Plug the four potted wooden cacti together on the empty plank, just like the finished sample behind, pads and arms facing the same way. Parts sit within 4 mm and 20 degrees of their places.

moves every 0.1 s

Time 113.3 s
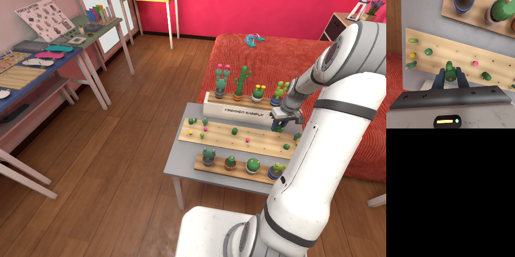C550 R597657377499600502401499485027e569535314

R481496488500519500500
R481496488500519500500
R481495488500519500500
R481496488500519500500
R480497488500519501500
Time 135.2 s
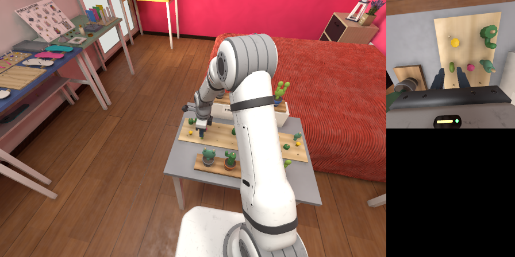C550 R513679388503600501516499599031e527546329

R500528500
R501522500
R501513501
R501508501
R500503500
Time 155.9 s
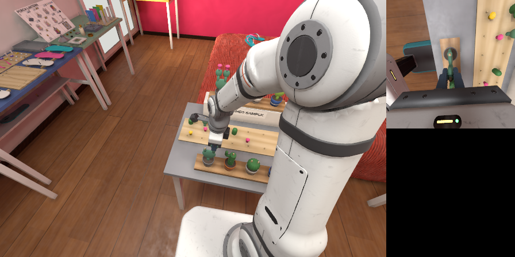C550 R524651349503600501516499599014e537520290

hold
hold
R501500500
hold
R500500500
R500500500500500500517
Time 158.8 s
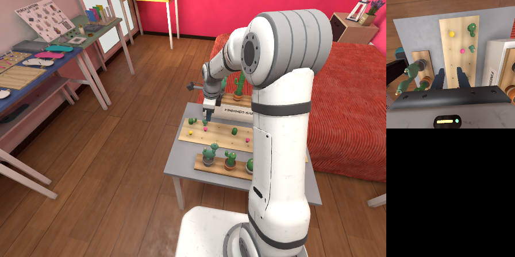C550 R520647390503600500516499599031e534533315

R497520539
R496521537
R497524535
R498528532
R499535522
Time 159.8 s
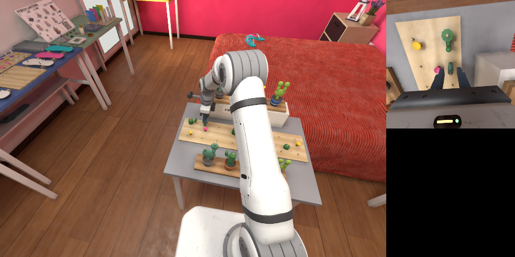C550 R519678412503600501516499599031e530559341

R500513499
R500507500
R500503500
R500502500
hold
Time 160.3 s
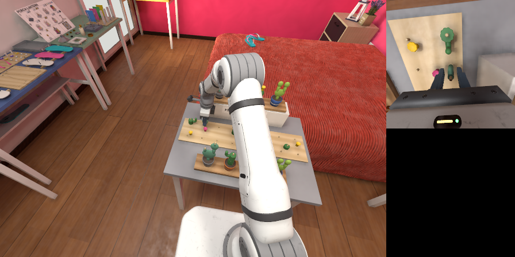C550 R519682412503600501516499599031e530561342

R500500500
hold
hold
R499500500500500500493
R498500501
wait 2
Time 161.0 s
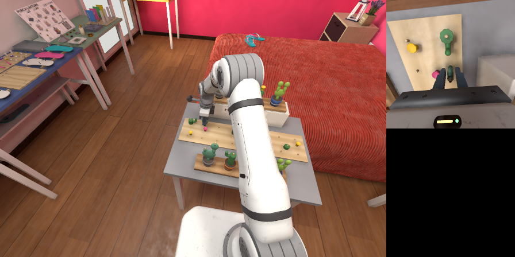C550 R518683412503600501516499599024e530561342

R500500499500500500492
hold
R500499500500500500493
R500499500
hold
hold
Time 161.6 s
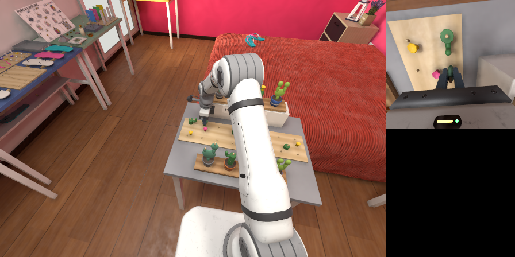C550 R518683412503600501516499599014e530561342

R500498500500500500494
R500496500
R500494500
R500492500
R501487500
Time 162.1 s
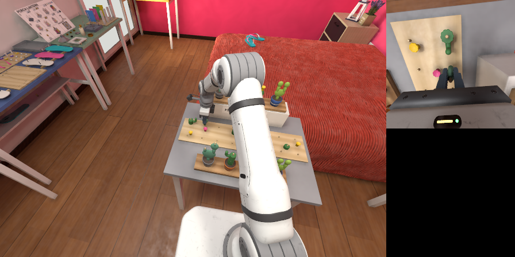C550 R518680412503600501516499599014e530560342

R501481500
R501474500
R502467499
R501460500
R500456501
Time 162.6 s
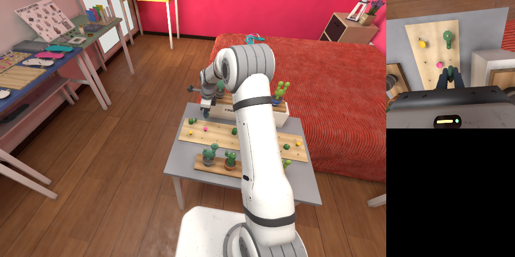C550 R519665412503600501516499599014e531552336

R499454501
R500454498
R501458489
R501466478
R499479465
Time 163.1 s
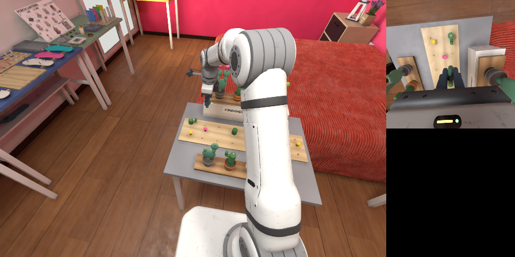C550 R519643408503600501516498599014e533541325

R497491456
R497498451
R499499450
R500498451
R499498451
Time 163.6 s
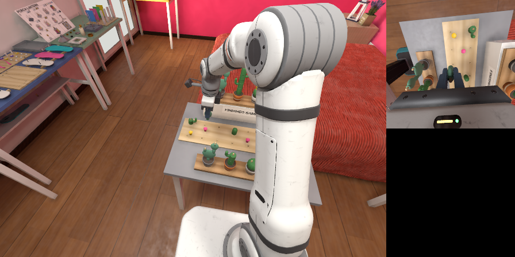C550 R518640383503600501516498599014e534528307

R497498451
R496498452
R494498455
R493498460
R494501468
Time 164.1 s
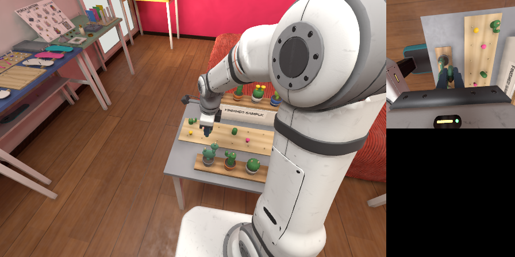C550 R516639358503600501516498599014e535520289

R496505476
R497507487
R498507495
R500505499
R500503500
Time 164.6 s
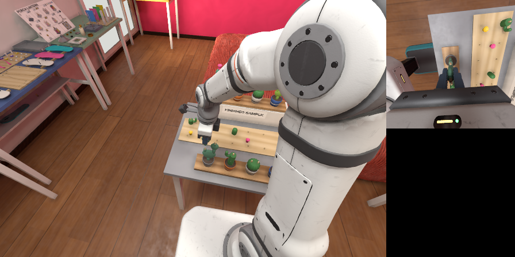C550 R514643352503600501516499599014e535519286

R500501499
hold
hold
hold
R501503500
R501506500
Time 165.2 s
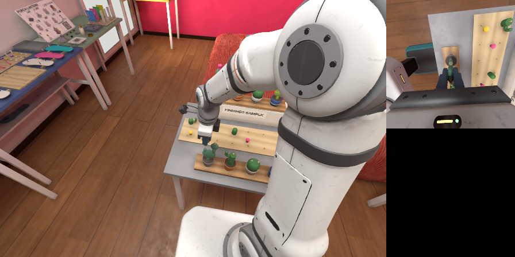C550 R514643352503600501516499599014e535519286

R501509500
R501510501
R500509501
R500507501
R499505500
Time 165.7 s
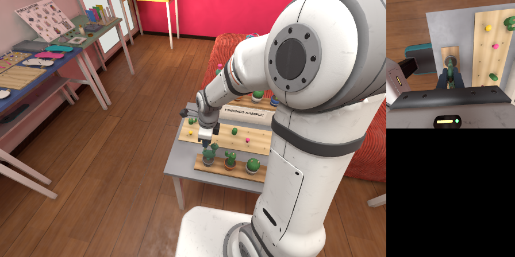C550 R515648352503600501516499599014e534521290

R500504500
R500503500
R500503500
hold
hold
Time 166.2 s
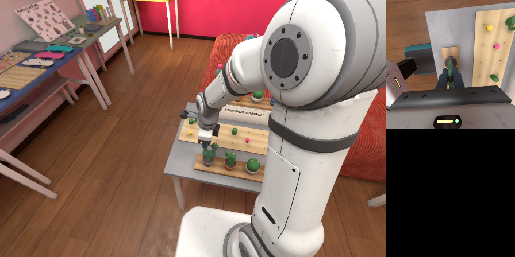C550 R515650352503600501516499599014e534521291

R500500500
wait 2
R500501500
R500503500
R501504499
R501503499
hold
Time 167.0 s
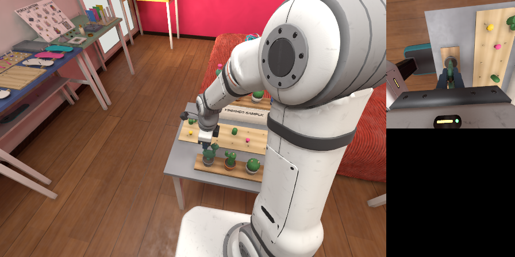C550 R515651352503600501516499599014e533521292

R500501500
R500501500
hold
hold
R500500500500500500517
hold
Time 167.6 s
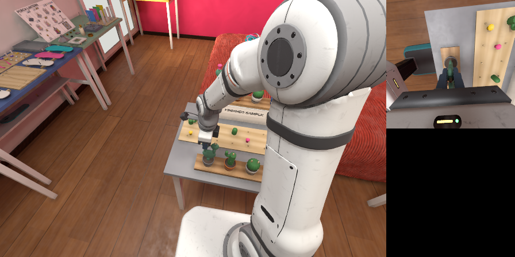C550 R515652352503600501516499599015e533522293

hold
hold
hold
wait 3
R500497499
R501493499
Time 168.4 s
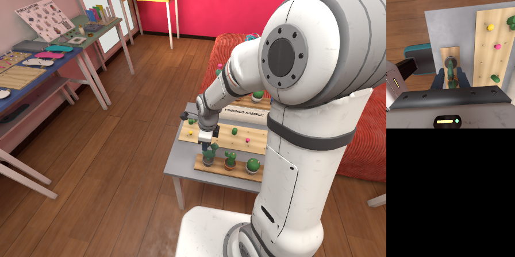C550 R515651351503600501516499599031e533521292

R501487500
R500481501
R498476502
R496474505500500500507
R493479517
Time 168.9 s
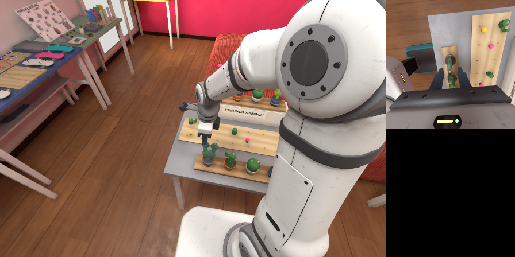C550 R514640354503600501516499599038e535519286

R488487530
R485498539
R485507542
R486515540
R486521537
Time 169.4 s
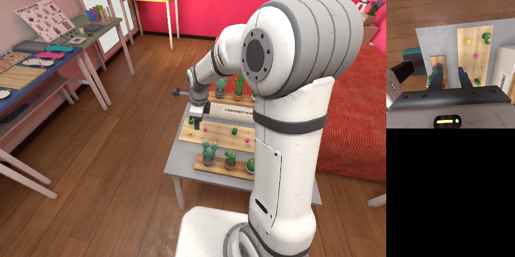C550 R506642374503600500516499599038e530525300

R487527534
R489530532
R490532530
R490532528
R491535526
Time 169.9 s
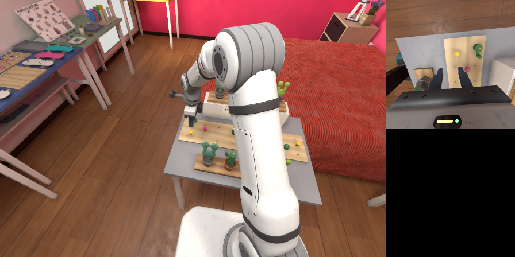C550 R501657389503600500516499599038e524538320

R493538523
R495541516
R497541508
R499536502
R500530500
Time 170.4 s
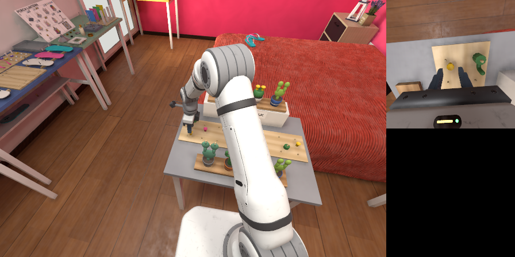C550 R498679396503600500516499599038e519552333

R500524499
R500519498
R500513498
R500507499
R499503500
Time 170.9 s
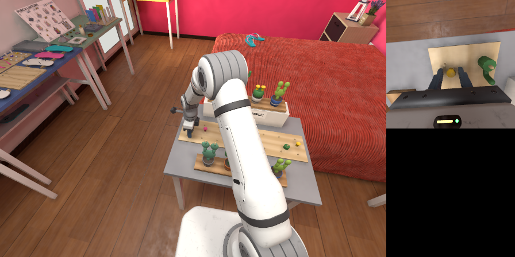C550 R498687395503600501516499599038e518557336

R499502500
hold
hold
R500500500
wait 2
R501500500500500500495
hold
R500500501
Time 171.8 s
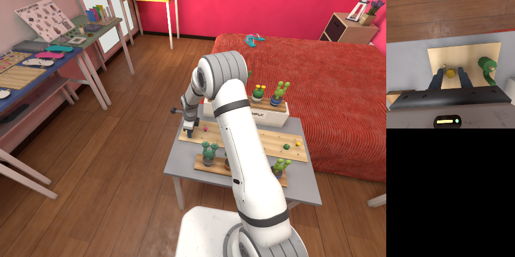C550 R498688396503600501516499599038e518557337

hold
R500500500
hold
R500500500500500500495
hold
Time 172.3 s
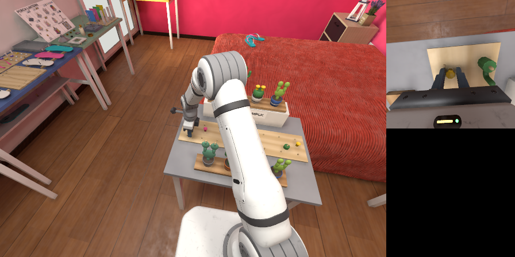C550 R498688396503600501516499599028e518558337

R500499500500500500495
hold
R500500499500500500495
hold
R500500500500500500495
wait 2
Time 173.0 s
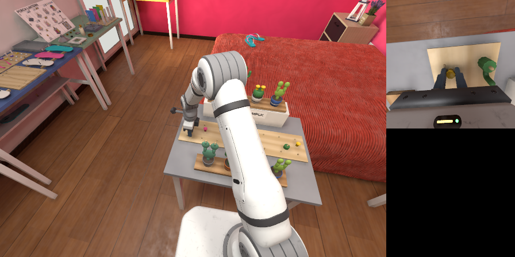C550 R498688396503600501516499599022e518558337

hold
R501498500
R501497500
R500495499
R499492499
R499487500
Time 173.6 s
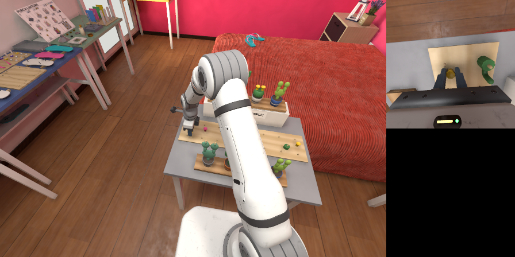C550 R498686396503600501516499599022e518556336

R500482500
R500474499
R500467499
R500461499
R501458499
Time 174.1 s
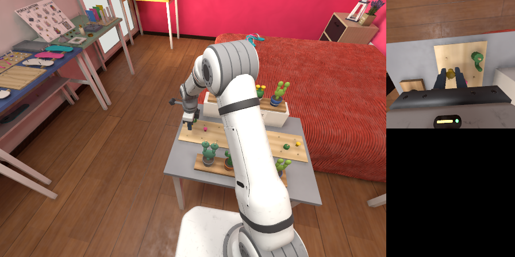C550 R498671395503600501516499599022e520548329

R508458497
R517461493
R530475488
R540490484
R544498482
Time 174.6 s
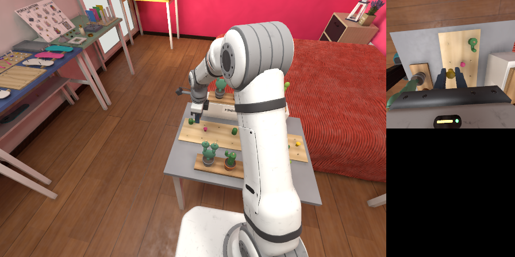C550 R510655391503600501516499599022e528537320

R544499482
R543499482
R544499481
R544499481
R543499480
